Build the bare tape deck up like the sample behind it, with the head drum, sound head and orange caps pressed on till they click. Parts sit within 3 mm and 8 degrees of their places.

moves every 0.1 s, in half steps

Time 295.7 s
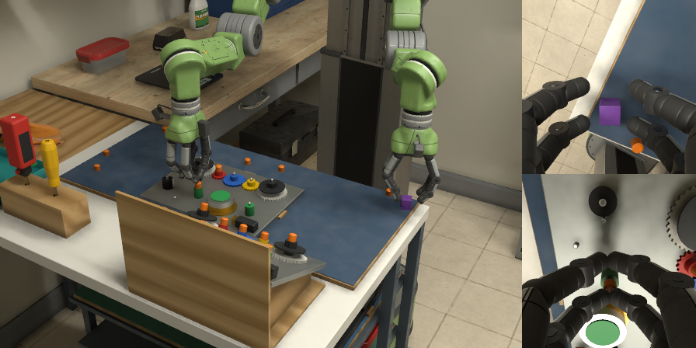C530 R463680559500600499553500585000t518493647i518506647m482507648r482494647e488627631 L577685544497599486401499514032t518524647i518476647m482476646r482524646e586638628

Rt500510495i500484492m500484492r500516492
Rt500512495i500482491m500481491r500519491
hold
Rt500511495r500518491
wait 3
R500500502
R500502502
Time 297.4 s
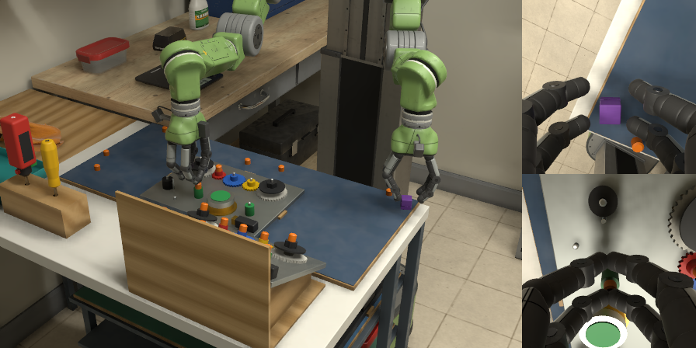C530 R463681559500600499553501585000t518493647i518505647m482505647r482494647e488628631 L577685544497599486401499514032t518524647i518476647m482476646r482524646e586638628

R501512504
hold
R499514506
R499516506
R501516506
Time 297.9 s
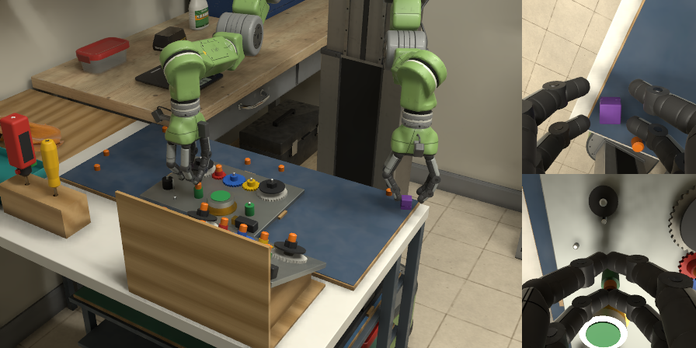C530 R463681559501600498553501585000t518493647i518504647m482505646r482494647e488627631 L577685544497599486401499514032t518524647i518476647m482476646r482524646e586638628

R501518506
R501520506
R501522506
R500500500500500500500
R500500502502500500500
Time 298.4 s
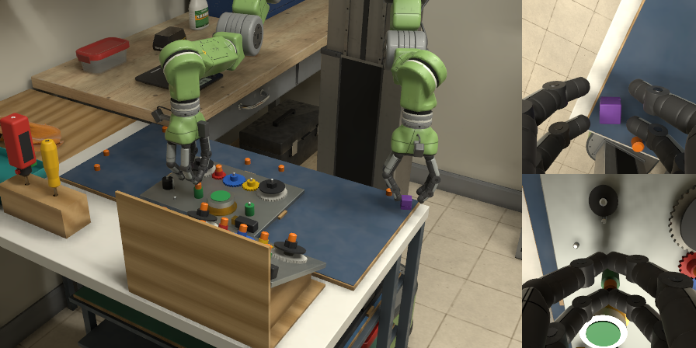C530 R462681558501600498553501585000t518493647i518504647m482505647r482494647e488628631 L577685544497599486401499514032t518524647i518476647m482476646r482524646e586638628

Rr500511495
Rt500507497i500489495m500488495r500512495
Rt500508496i500488494m500487494r500514493
Rt500509496i500486493m500486493r500515493
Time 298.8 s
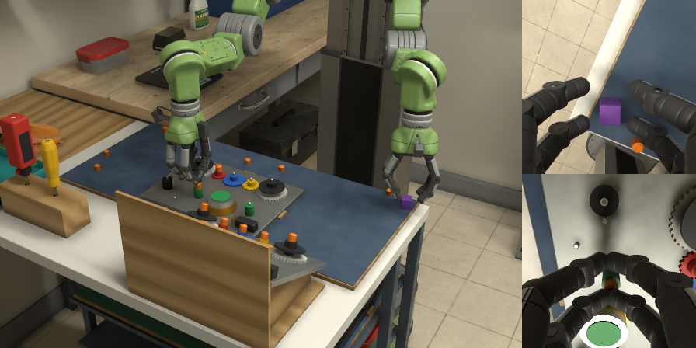C530 R463681558501600499553501585000t518493646i518504647m482505647r482494647e488627631 L577685544497599486401499514032t518524647i518476647m482476646r482524646e586638628

R501502504m500486493
R502500502502500500500t500504497i500493495m500492495r500509495
R500500500t500494499i500506499m500505499r500496498
Rt500488500i500515500m500514500r500487499
Rt500488501i500515501m500514501r500487500
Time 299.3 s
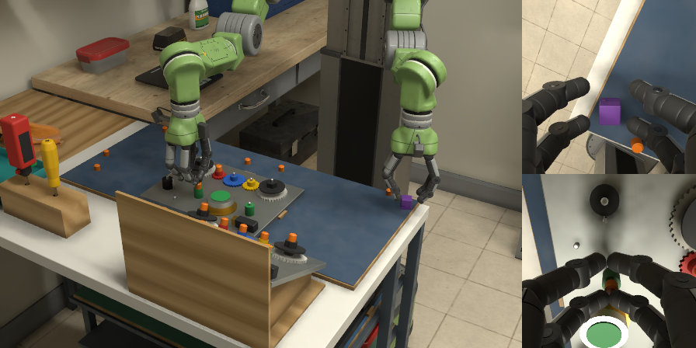C530 R463681558501600500553500585005t518488646i518509646m482509645r482491646e488627631 L577685544497599486401499514032t518524647i518476647m482476646r482524646e586638628

R502500502m500513501
R501504504m500506500
R499510504m500502500r500498500
R500510502
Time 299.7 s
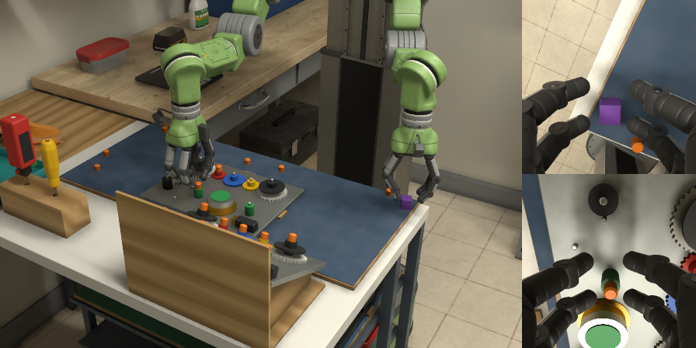C530 R463683558500600500553500585024t518480647i518520647m482520646r482481646e488627631 L577685544497599486401499514032t518524647i518476647m482476646r482524646e586638628

R500506502
R500504502
hold
hold
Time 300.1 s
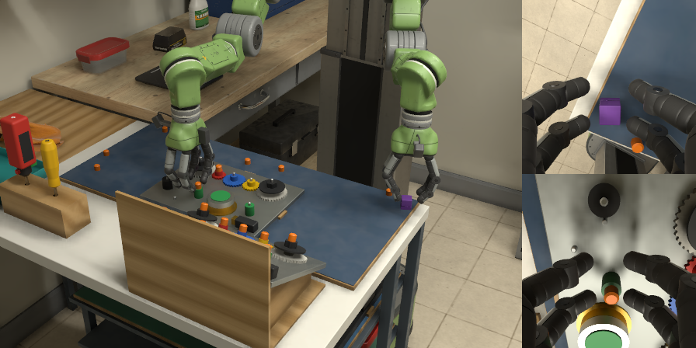C530 R463684558501600500553500585024t518480647i518520647m482520646r482480646e488627631 L577685544497599486401499514032t518524647i518476647m482476646r482524646e586638628

hold
Rt500505500i500495500m500495500r500505500
hold
Rt500505500i500495500m500495500
Rt500505500i500494500m500495500r500505500
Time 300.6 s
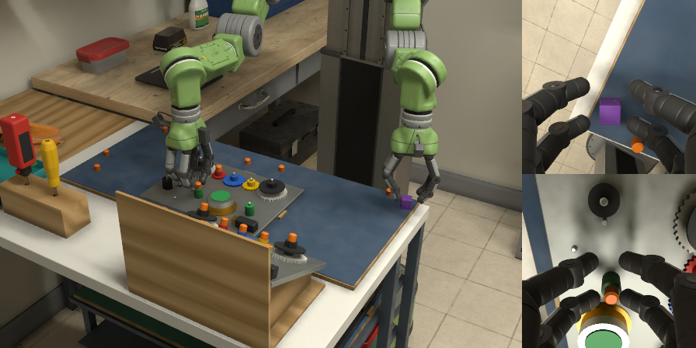C530 R463684558501600499553500585015t518485647i518516647m482516647r482484646e488627631 L577685544497599486401499514032t518524647i518476647m482476646r482524646e586638628

Rt500505500i500494500m500495500r500505500
Rt500505500i500494500m500500499
Rt500505500i500494500m500501500r500505500
Rt500505500i500494500r500500499
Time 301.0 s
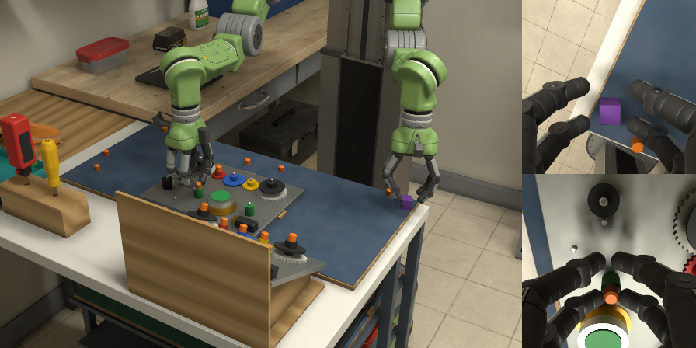C530 R463684558500600499553500585002t518491647i518509647m482516647r482488647e488627631 L577685544497599486401499514032t518524647i518476647m482476646r482524646e586638628

Ri500497500m500499500r500501500
Rt500503498i500495497m500493497r500506497
Rt500505497i500491495m500488496r500511496
Rt500505497i500491495m500489496
hold
Rr500510496
hold
hold
hold
R500496502
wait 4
R499496504
R499494504
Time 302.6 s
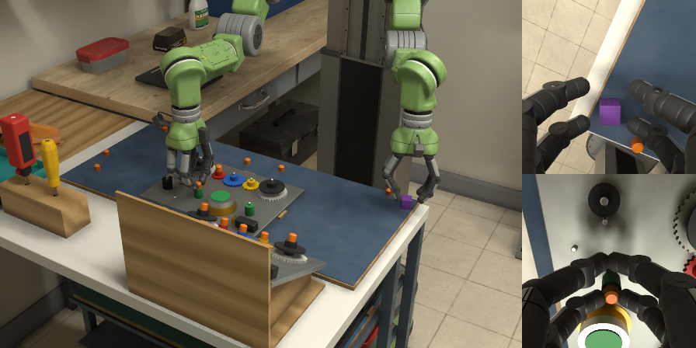C530 R463684558500600500553500585000t518494646i518506646m482515646r482489646e488627631 L577685544497599486401499514032t518524647i518476647m482476646r482524646e586638628

R500498502
hold
hold
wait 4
Rt500500499i500497498m500494498r500505498
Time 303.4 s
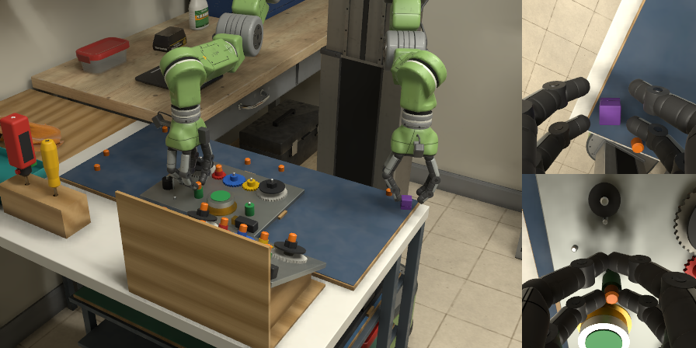C530 R463684558500600500553500585000t518494646i518506646m482515646r482489646e488627631 L577685544497599486401499514032t518524647i518476647m482476646r482524646e586638628

Rt500488501i500511501m500505500r500492500
Rt500478501i500524501m500515500r500481500
Rt500476501i500526501m500518500r500478500
hold
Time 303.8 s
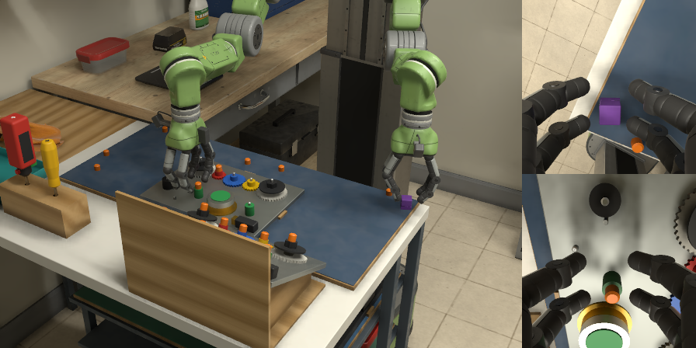C530 R462684558500600499553500585040t518471647i518527647m482529647r482472646e488627631 L577685544497599486401499514032t518524647i518476647m482476646r482524646e586638628

Rm500507500r500492500
hold
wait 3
R501496504
R501492504
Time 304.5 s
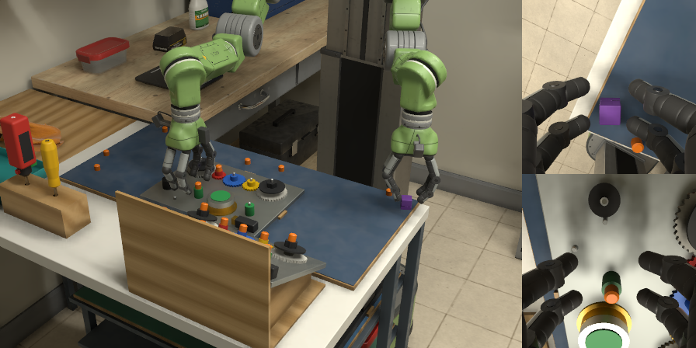C530 R463684558501600500553500585050t518467647i518533647m482533647r482467646e488627631 L577685544497599486401499514032t518524647i518476647m482476646r482524646e586638628

R500484502
R500474500
R500466502500502500500
R500460502498506500500
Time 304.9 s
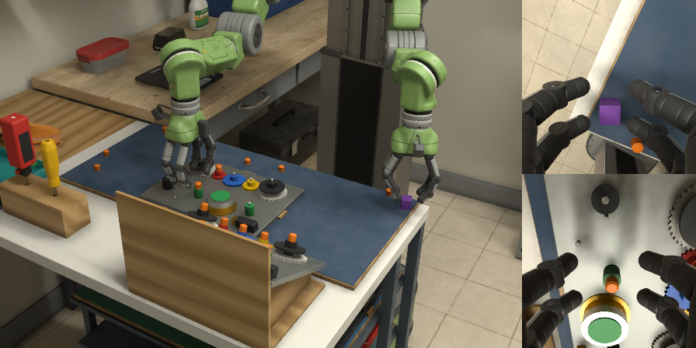C530 R463679558500600499554500584050t518467647i518533647m482533647r482467646e488626631 L577685544497599486401499514032t518524647i518476647m482476646r482524646e586638628

R500454498492514497500
R501452494489522494500
R501452484487528494500
R502454476487530494500
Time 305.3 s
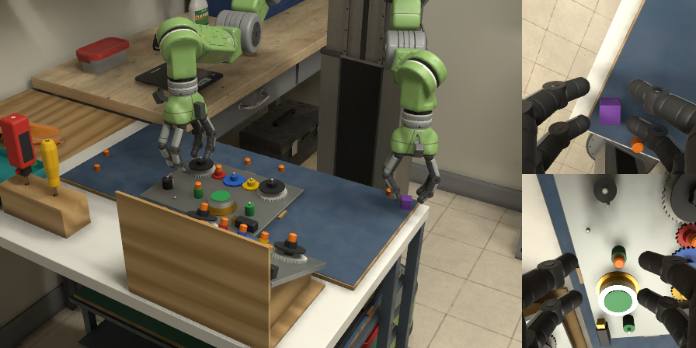C530 R463670556502600493564504577050t518467647i518533647m482533647r482467646e487626631 L577685544497599486401499514032t518524647i518476647m482476646r482524646e586638628

R503460470487530492500
R504466464485530491500
R505472460485530493500
R507474457485528493500
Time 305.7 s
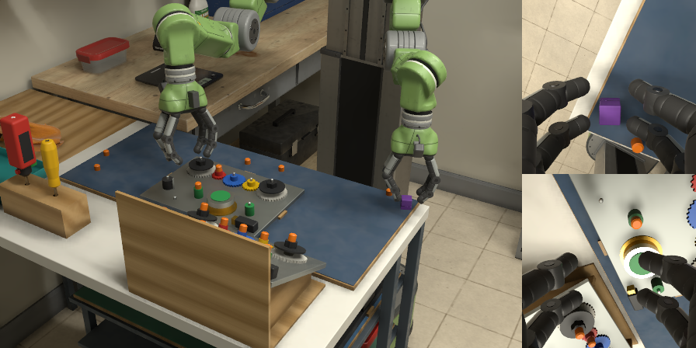C530 R464661547505598480582507557050t518467647i518533647m482533647r482467646e486623628 L577685544497599486401499514032t518524647i518476647m482476646r482524646e586638628

R507474457485528493500
R507476461485530493500
R505474458485530493500
R507476457485530493500
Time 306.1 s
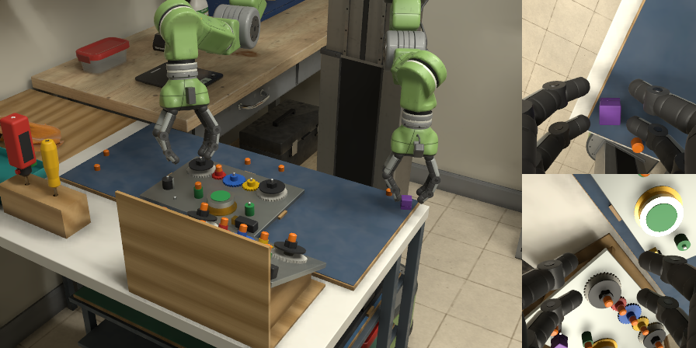C530 R465656536504595469593508536050t518467647i518533647m482533647r482467646e486620625 L577685544497599486401499514032t518524647i518476647m482476646r482524646e586638628

R508476455483530493500
R506482454483530493500
R506484452485530493500
R508486455485530495500
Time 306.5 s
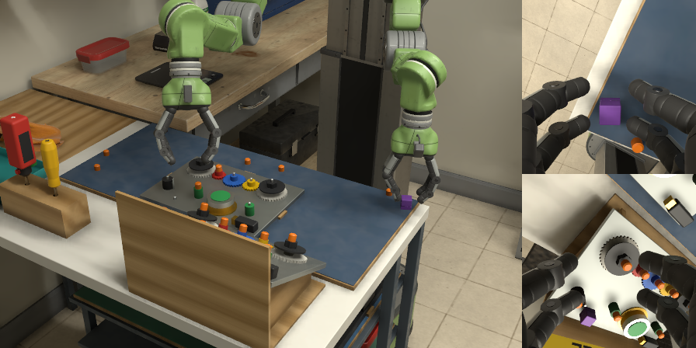C530 R466652526501591459599506516050t518467647i518533647m482533647r482467646e488617622 L577685544497599486401499514032t518524647i518476647m482476646r482524646e586638628

R507488457485528495500
R507492461487524496500
R504492466488522496500
R503496472490518496500
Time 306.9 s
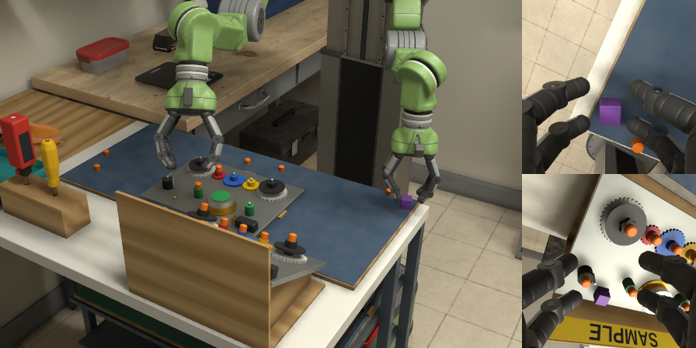C530 R467650515495587450600502493050t518467647i518533647m482533647r482467646e490614619 L577685544497599486401499514032t518524647i518476647m482476646r482524646e586638628

R501496480492512497500
R502498490494508499500
hold
R500498502498502500500
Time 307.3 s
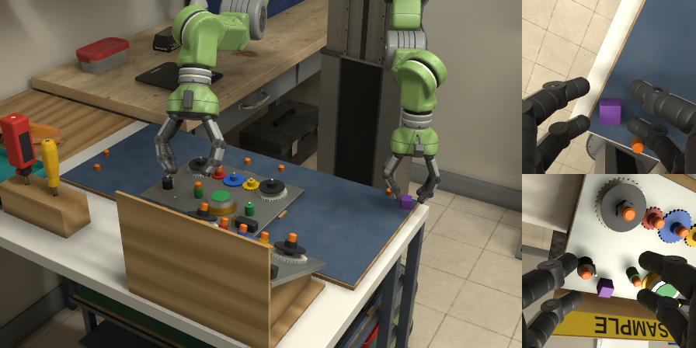C530 R467650511493585448599500486050t518467647i518533647m482533647r482467646e491613618 L577685544497599486401499514032t518524647i518476647m482476646r482524646e586638628

R499496504
hold
Rt500502500i500499500m500499500r500501500
R499500506t500507500i500493500m500493500r500506500
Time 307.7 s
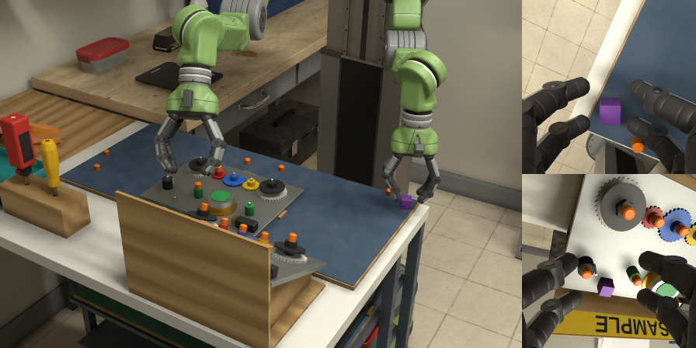C530 R467649511493585447599500486050t518467647i518533647m482533647r482467646e491613618 L577685544497599486401499514032t518524647i518476647m482476646r482524646e586638628

R498500512t500513500i500488500m500488500r500512500
R496502524t500508500i500492500m500492500r500508500
R496504534t500505499i500494499m500494499r500506499
R495508544t500502500i500498500m500498500r500502500
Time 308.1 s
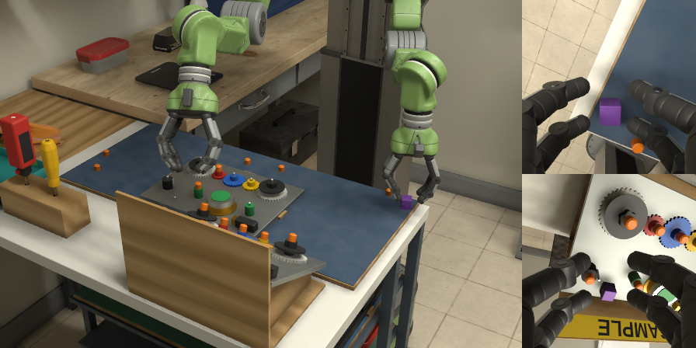C530 R467650515493585447599500486029t518478647i518523646m482523647r482477646e491618621 L577685544497599486401499514032t518524647i518476647m482476646r482524646e586638628

R493508552t500503499i500498499m500497499r500502499
R494510560504492501500t500506498i500493498m500493498r500506498
R493510568510482504500t500501500i500498500m500498500r500502500
R488512573513476506500t500502500i500498500m500498500r500502500
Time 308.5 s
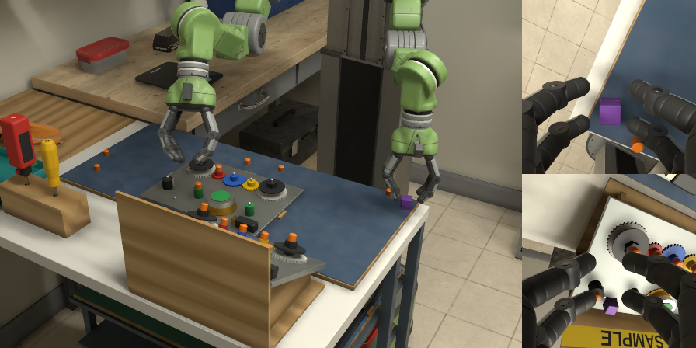C530 R465652528495586449600502492020t518482645i518518645m482518645r482481645e490627629 L577685544497599486401499514032t518524647i518476647m482476646r482524646e586638628

R485514577513472506500t500498501i500503501m500503501r500497501
R473516575515470507500i500501501m500501501r500500501
R460518572517470507500
R449520563515472505500
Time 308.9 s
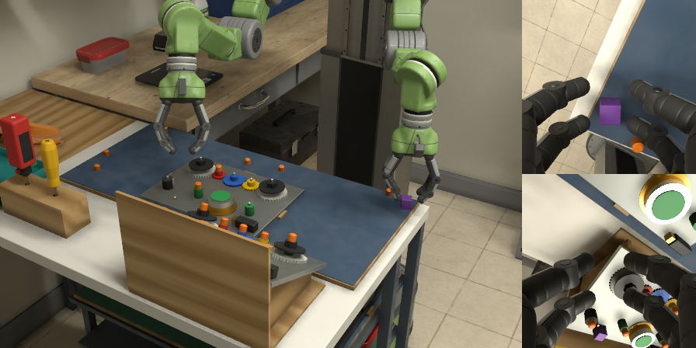C530 R460656544500591458599507514024t518481646i518520646m482520647r482480646e487631636 L577685544497599486401499514032t518524647i518476647m482476646r482524646e586638628

R440520555515472505500t500499500
R439520553515470507500
R439520551515470507500
R439522551515472507500
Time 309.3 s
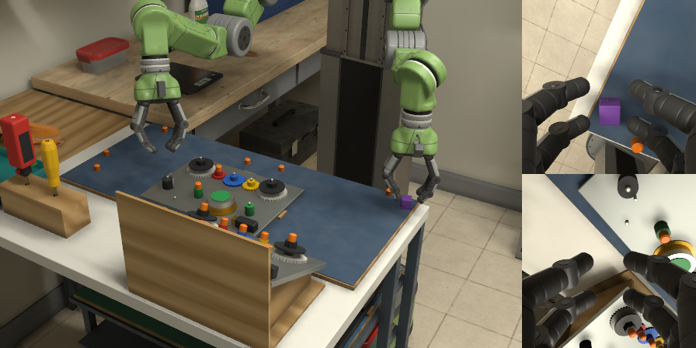C530 R447661556504595468593508537024t518480646i518520647m482520647r482480646e480630639 L577685544497599486401499514032t518524647i518476647m482476646r482524646e586638628

R441520551515472507500
R441520553515470509500
R441520551515470509500
R441520549515472507500
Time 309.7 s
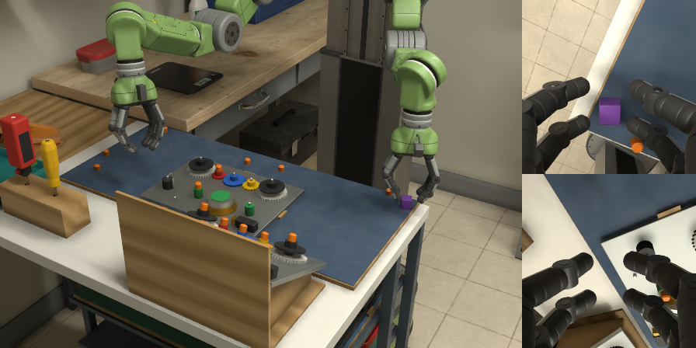C530 R435666566505597478583508555024t518480646i518520647m482520647r482480646e474627640 L577685544497599486401499514032t518524647i518476647m482476646r482524646e586638628

R439520549515472507500
R439520549515472507500
R441520549513472508500
R444522547513472508500
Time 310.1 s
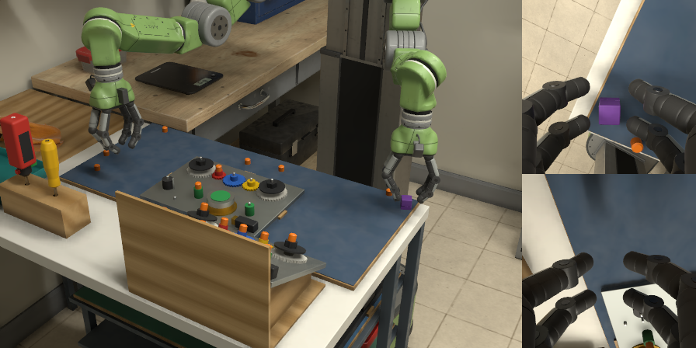C530 R420672578504600492567504574024t518480646i518520647m482520647r482480646e467623641 L577685544497599486401499514032t518524647i518476647m482476646r482524646e586638628

R444526547513472508500
R448530546511478506500 L502502502
R454534543506488503500 L500508502
R459534540502496502500 L500512502
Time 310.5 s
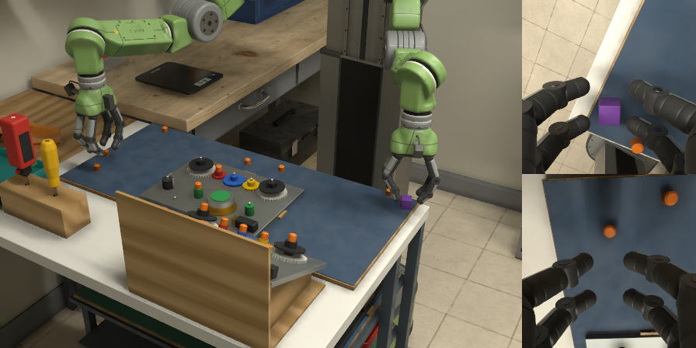C530 R408679588501600500554500584024t518480646i518520647m482520647r482480646e462621642 L577686544497599486401499514032t518524647i518476647m482476646r482524646e586638628

R464534535 L500514502
R471530526 L500514502
R476522520 L500514502
R483514515 L500512502
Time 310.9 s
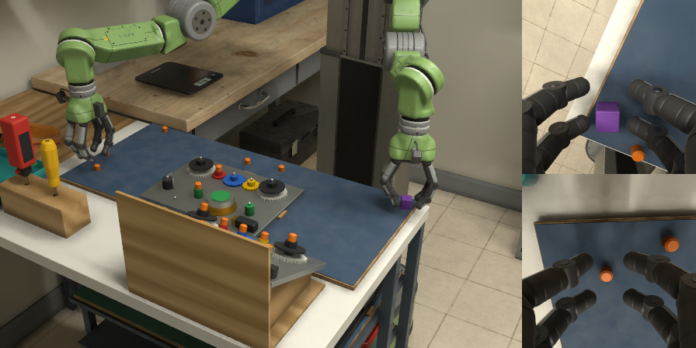C530 R401686594501600500554500584024t518480646i518520647m482520647r482480646e458621645 L576689544497599486401499514032t518524647i518476647m482476646r482524646e586639629

R490508511 L500510502
R495504505 L500506502
hold
R502498502
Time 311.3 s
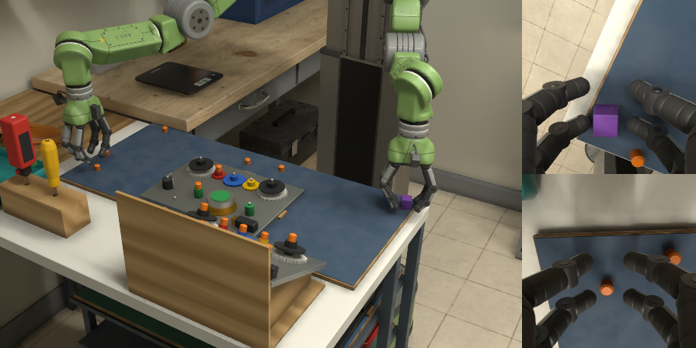C530 R399687595500600500554500584024t518480646i518520647m482520647r482480646e457620645 L576690544497599486401499514032t518524647i518476647m482476646r482524646e586639629

hold
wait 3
R504498501 L504500501
hold
R504498501
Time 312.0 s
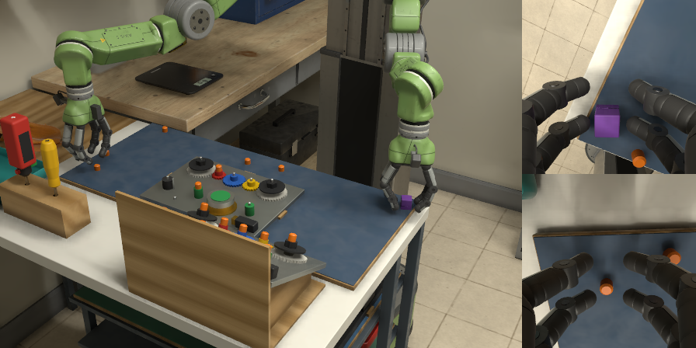C530 R399687595500600500554500584024t518480646i518520647m482520647r482480646e457620645 L576691544497599486401499514032t518524647i518476647m482476646r482524646e586639629

hold
hold
R502500500 Lt500496500i500504500m500503500r500497500
R502502498 Lt500495500i500505500m500504500r500496500
R503504496 Lt500495500i500505500r500496500
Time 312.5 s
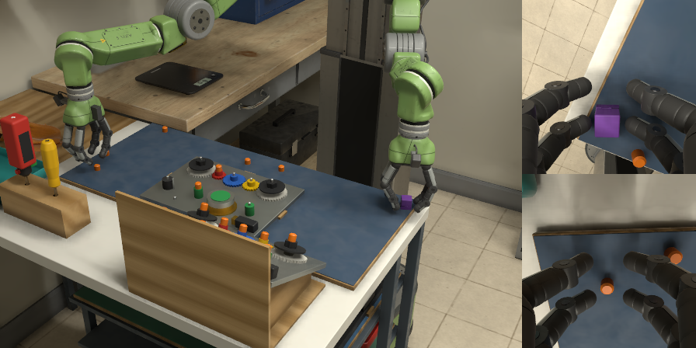C530 R399687594500600500554500584024t518480646i518520647m482520647r482480646e457620645 L576691544497599486401499514026t518521647i518479647m482477646r482522646e586639629

R503508496 Lt500495500i500505500m500504500r500496500
R503510496 Lt500495500i500505500m500504500r500496500
R502510498 Lt500495500i500505500m500504500r500496500
R504510501 Lt500495500i500505500m500504500r500496500
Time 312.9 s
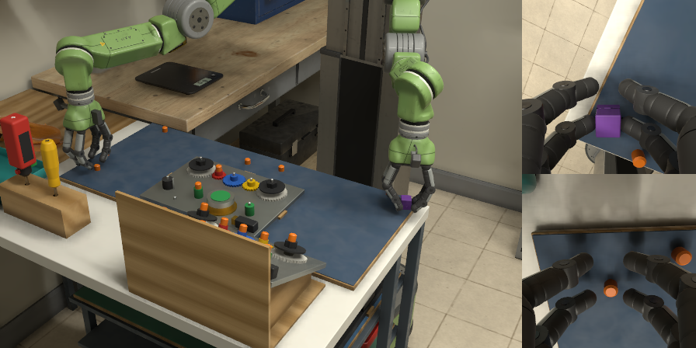C530 R400690593500600500554500584024t518480646i518520647m482520647r482480646e457619644 L576691544497599486401499514014t518514647i518484647m482481646r482518646e586639629

R504510503 Lt500495500i500505500m500499500r500501500
R502508502 Lt500495500i500505500m500499500r500501500
Lt500495500i500505500
R500500502 Lt500495500i500505500
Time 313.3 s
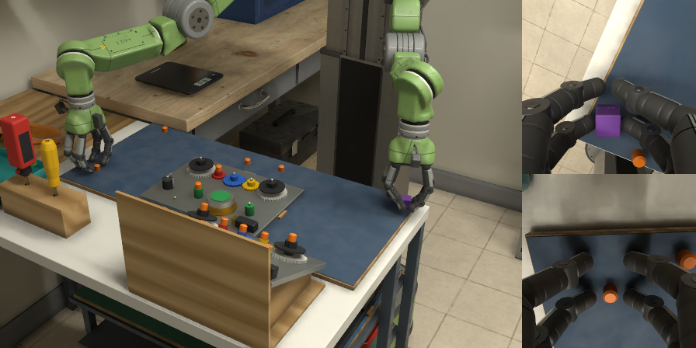C530 R400692593500600500554500584024t518480646i518520647m482520647r482480646e457619644 L576691544497599486401499514002t518508647i518490647m482481647r482519647e586639629

R502500502 Lt500496500i500506500
Lt500498499i500503498m500504499r500496499
Lt500495497i500509496m500510497r500490497
Rt500502500i500497500m500497500r500502500 Lt500498499i500503499m500505500r500495500
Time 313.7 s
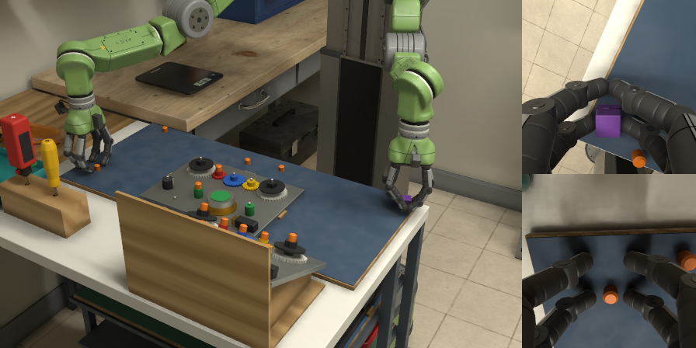C530 R400692593500600500554500584024t518480646i518520647m482520647r482480646e457619644 L576691544497599486401499514000t518506646i518493646m482482646r482517646e586639629

Rt500504500i500495500m500495500r500505500 Lt500497499i500505498m500503499r500497499
Rt500504500i500495500m500495500 Lt500493498i500511496m500509497r500491497
Rt500504500i500495500m500495500r500505500 Lt500489495i500516492m500514494r500486494
Rt500504500i500495500m500495500r500505500 Lm500514494r500486494
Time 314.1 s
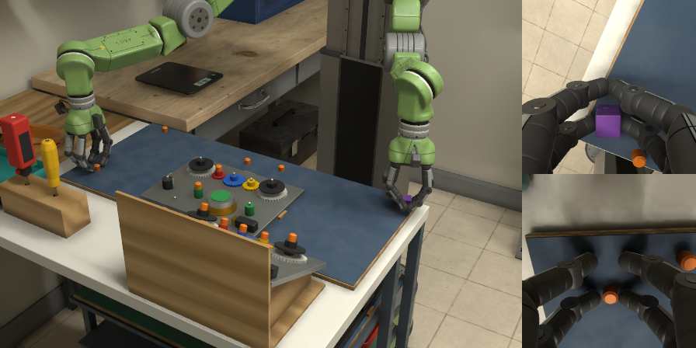C530 R400692593500600500554500584016t518484646i518516647m482516647r482484647e457619644 L576691544497599486401499514000t518505647i518493647m482483646r482517646e586639629

Rt500504500i500495500m500495500r500505500
Rt500504500i500495500m500499500r500501500
Rt500504500i500495500
Rt500504500i500495500r500500499
